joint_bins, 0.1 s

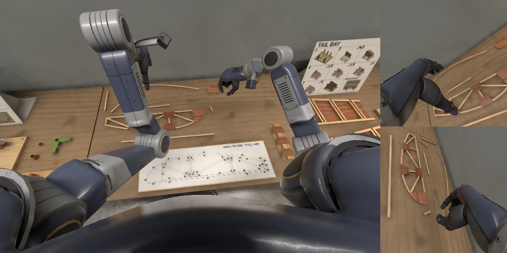R joints 55 50 -61 93 67 -83 -31, 506 -209 224, 0 0 -100, 61 79 0, 6, tips 15 31 123, 16 62 125, 6 44 74, -10 40 66, -22 39 59. L joints -30 50 17 106 -24 -115 -4, 506 105 352, 0 0 -100, -100 0 0, 96, tips 15 12 123, 21 -106 124, 4 -106 125, -13 -107 122, -28 -104 102. Torso joints 736. Base. Head -6 63. Camera 97 -8 717, 45 -4 -89, -10 -100 0

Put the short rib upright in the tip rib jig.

124 127 127 117 133 130 109 30 128 128 128 128 128 128 128 128 128 128 128 128 128 128 128 128 128 128 128 128 128 128 255 128 128 128 128 128 128 128 128 128 128 128 128 128 128 128 128 128 128 128 128 128
